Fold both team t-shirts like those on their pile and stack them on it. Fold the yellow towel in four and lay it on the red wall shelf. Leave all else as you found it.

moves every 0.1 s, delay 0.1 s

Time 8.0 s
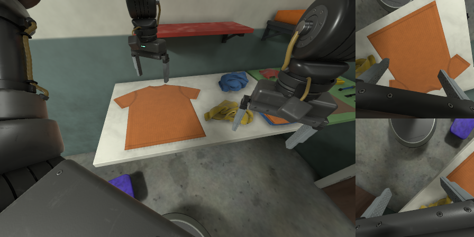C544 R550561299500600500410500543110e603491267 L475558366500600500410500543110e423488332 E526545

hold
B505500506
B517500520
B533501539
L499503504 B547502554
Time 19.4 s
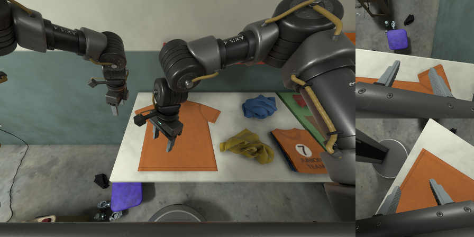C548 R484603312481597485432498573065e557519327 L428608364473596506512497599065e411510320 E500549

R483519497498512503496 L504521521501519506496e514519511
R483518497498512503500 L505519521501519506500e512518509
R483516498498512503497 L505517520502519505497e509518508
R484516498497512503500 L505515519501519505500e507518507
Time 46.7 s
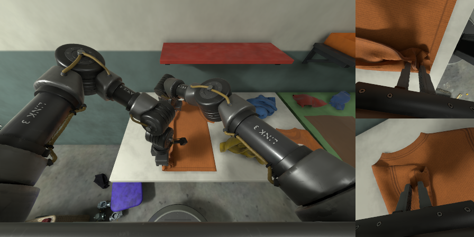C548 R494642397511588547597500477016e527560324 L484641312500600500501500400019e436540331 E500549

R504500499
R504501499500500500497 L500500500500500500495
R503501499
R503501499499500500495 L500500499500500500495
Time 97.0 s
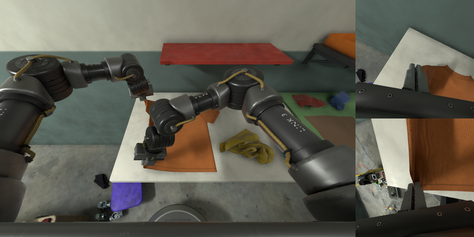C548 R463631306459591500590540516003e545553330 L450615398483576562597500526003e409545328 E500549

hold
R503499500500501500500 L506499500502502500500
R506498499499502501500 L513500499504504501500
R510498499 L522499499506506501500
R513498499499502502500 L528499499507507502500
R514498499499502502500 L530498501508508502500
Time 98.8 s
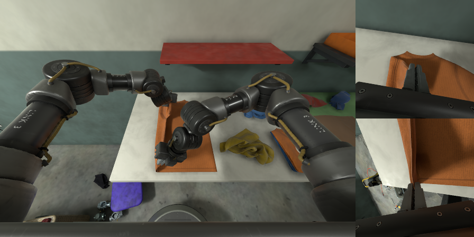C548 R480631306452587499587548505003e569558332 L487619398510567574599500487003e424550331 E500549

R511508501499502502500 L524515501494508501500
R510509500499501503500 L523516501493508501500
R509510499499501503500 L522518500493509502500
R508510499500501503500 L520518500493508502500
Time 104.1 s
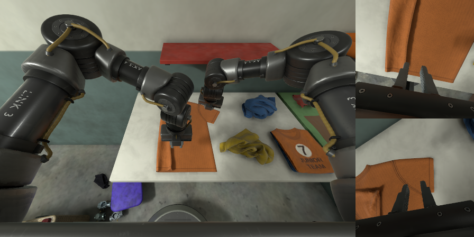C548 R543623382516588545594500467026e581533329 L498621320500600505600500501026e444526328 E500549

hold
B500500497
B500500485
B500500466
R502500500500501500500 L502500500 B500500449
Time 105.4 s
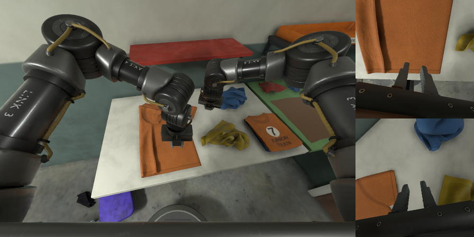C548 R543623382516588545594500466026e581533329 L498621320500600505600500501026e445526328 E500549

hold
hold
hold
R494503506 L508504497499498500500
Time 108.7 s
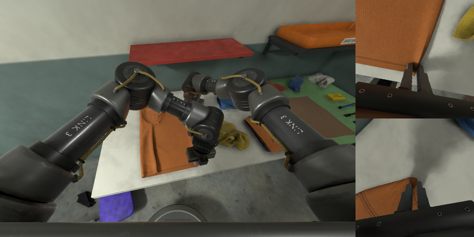C548 R527644403518588545593500464011e551556331 L522645311500600500598500520011e470549325 E500549

R496501501500500500495 L496502499500500500495
R496501501 L496502499
L497502499e499497501
Le500496501
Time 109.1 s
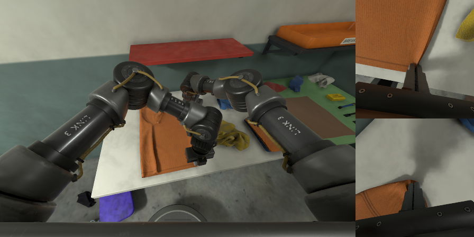C548 R525644403517588545593500463001e549557331 L521645311500600500598500520004e469549325 E500549

hold
hold
R499500500 L499501500
R499498500 L499500499
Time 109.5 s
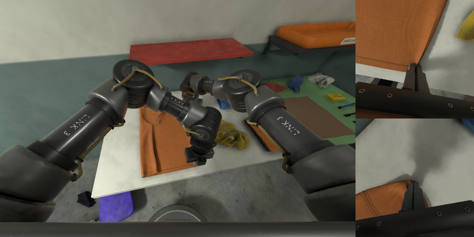C548 R525644403518588545593500464001e549557331 L521645311500600500598500520004e469547325 E500549

R499495500 L499497499
R500491500 L499494499
R500488500 L499491499
R500486501 L499490499
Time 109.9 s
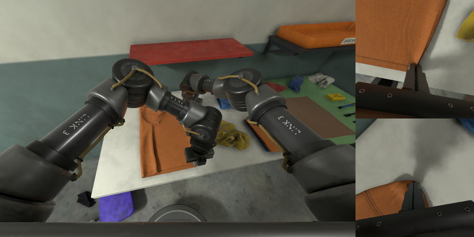C548 R525643403518588545593500464001e549555331 L520644310500600500598500520004e469546325 E500549

R500487501 L499490500
R500490501 L499492500
R500493500 L499494500
R500496500
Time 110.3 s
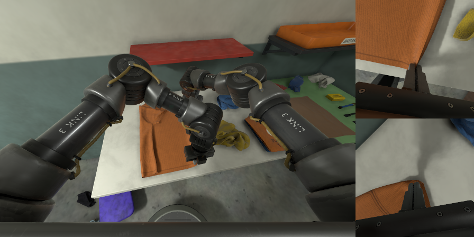C548 R525638404518588545593500464001e550552331 L520641310500600500598500520004e468544326 E500549

hold
hold
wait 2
R499493499501498499500 L499497500500500499500
R496486497503496499500 L498494500501500497500
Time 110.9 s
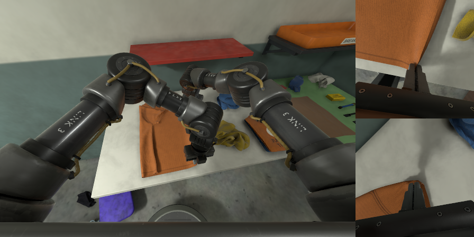C548 R525637403518588545593500464001e550551331 L520640310500600500598500520004e468543325 E500549

R492477495505494499500 L497490500501500495500
R488473493506492498500e509474500 L496488499501500493500
R484471493507490498500 L495487499501500493500
R479473493508489498500 L494488499502500492500
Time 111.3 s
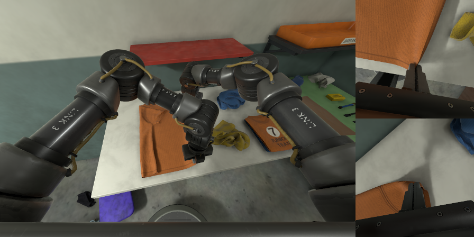C548 R522629402516585551596500470001e554545331 L519637310506600501598494520003e463542327 E500549

R475476492509489498500 L493490498502500491500
R472478492510488498500 L492492498502500490500
R471481493510487499500 L491493497502500489500
R470483494510487499500 L490494497502500489500
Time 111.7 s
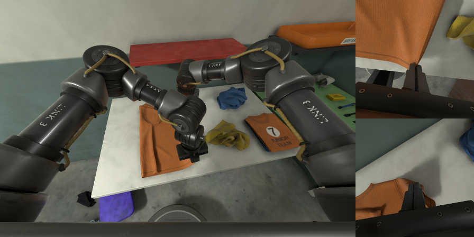C548 R513620399509578562599500485001e554537331 L516633310517598504596482520003e453540330 E500549

R469488494509487500500 L490496497502500490500
R466491492508486500500 L490498498502500491500
R466494491506486500500 L489499498502500491500
R465496491505486500500e491496498 L487498497501500491500
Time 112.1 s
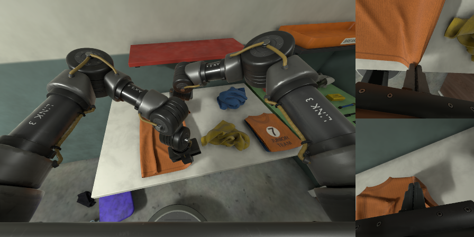C548 R501614396497569572600500503001e553533330 L513631309530595506593469519003e441543331 E500549

R465498492504487501500e490497498 L487498496501500492500
R465500493502487501500 L487498497501500493500
R466505493500488500500 L486501497501500494500
R467509494499489500500 L485502497501500494500
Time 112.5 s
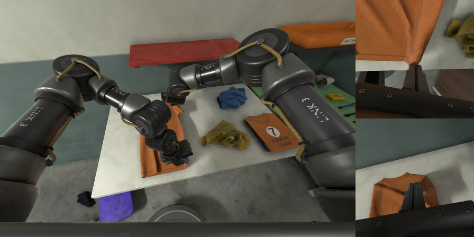C548 R489613394486565574598500519001e549533329 L508630307540591508590460519003e430547332 E500549

R466512493499490500500 L484504496501500495500
R467512494498490499500e489515499 L483504497501500496500
R468514493497489499500e490518500 L483505496501500496500
R470516494496489498500e488519499 L485506496501500497500
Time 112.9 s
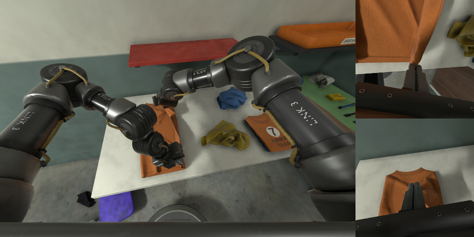C548 R475617391474567570594499535001e544537329 L502631306547588509586452518003e418552331 E500549

R471518494495489498500e485518498 L486507497501500497500
R472519494495489498500e486523499 L487508497500500497500
R474521495495490498500e485524498 L487510497501500497500
R474523495495490497500e481524495 L488512497501500497500
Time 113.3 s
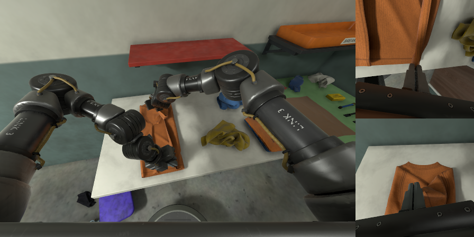C548 R463624389467572561588499548001e538544328 L496634305550586510584449517003e408558328 E500549

R475524496495489497500 L489514498501500497500
R477525495495489497500e479527492 L490515499500500496500
R483521497496491497500e483524492 L493513499
R490516497496494497500e485519493 L496509499501500498500
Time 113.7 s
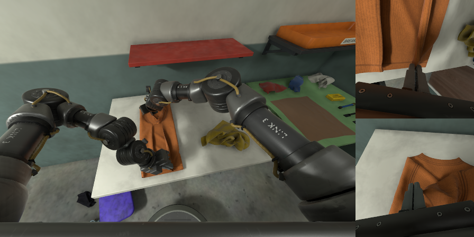C548 R453634387462577551580500560001e530554326 L491639304554584511582445517003e398568323 E500549

R496508499 L499505499501500499500
R499503499
L500500500
hold
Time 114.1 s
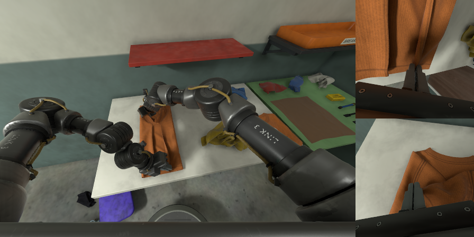C548 R450638386461580546576500565001e526559324 L490642304555583511581444517003e394572320 E500549

hold
hold
R500499500500500500514 L500500500500500500514
R500500499500500500506 L500500500500500500503
R500500499500500500509 L499499500500500500504
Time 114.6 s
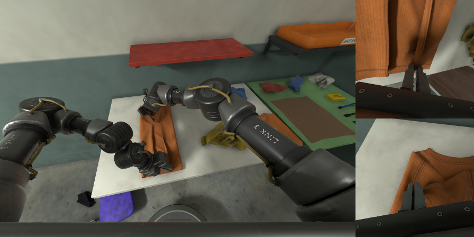C548 R450638386461580546577500564009e526559324 L490642304555583511581444517014e394572320 E500549

L498499500
R500500500500500500514 L498499500500500500512
R499500499 L499499500
R499500499500500500503 L499499499500500500503
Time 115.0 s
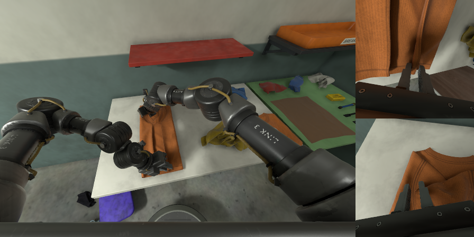C548 R450638386461580546577500564019e527559324 L489642304555583511581444517017e393572320 E500549

R499500499
R499497499 L499497499500500501503
R498492498 L497494499499500503500
R498485498500500500503 L493489498499500505503
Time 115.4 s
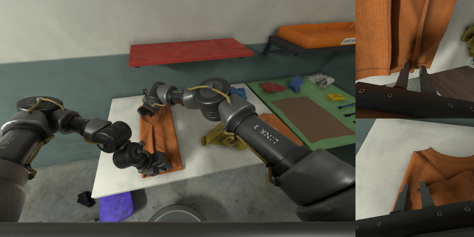C548 R450638386461580546577500564022e526559324 L489641304555583511581444517023e393571320 E500549

R498481497 L489485497499500506500
R500481497499502500500 L487483497498498507500
R502484497497506499500 L487486498497496508500e519460512
R507489495494511499500 L488490500496493509500
